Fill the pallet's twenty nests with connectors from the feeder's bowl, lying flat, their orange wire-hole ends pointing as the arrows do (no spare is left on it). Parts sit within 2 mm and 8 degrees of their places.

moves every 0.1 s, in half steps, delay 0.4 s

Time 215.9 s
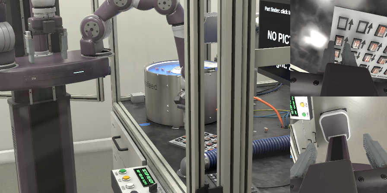C515 R420574622500600500412500453094e376483664 L538659697500600500567500426018e516535702

L495402521500534502500
L493404527500534502500
L494408535501536502500
L494412544501536502500
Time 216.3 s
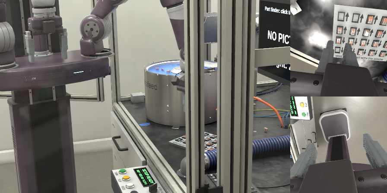C515 R420574622500600500412500453094e376484664 L538639698501600500556500417022e508519704

L490418557502536500500
L486428569502536500500
L485442581501536502500
L487456587501534502500
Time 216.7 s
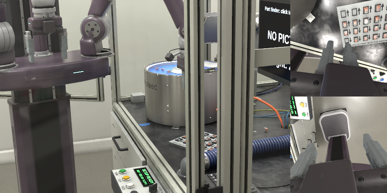C515 R420574622500600500412500453094e376484664 L537617707500600500529500404022e498504711

L488470594501532502500
L489484596502530500500
L490502592502522500500
L489520582502512500500
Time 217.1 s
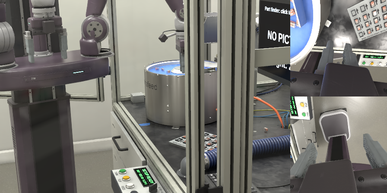C515 R420574622500600500412500453094e376484664 L534607722500600500506500400022e489497719

L493538554502506500500
L497548528
L498542510
L497530503
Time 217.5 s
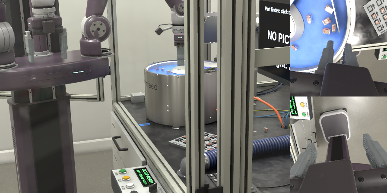C515 R420574623500600500412500453094e376483664 L532607741500600499489499401022e488497728

L496514501
hold
L498498500
hold
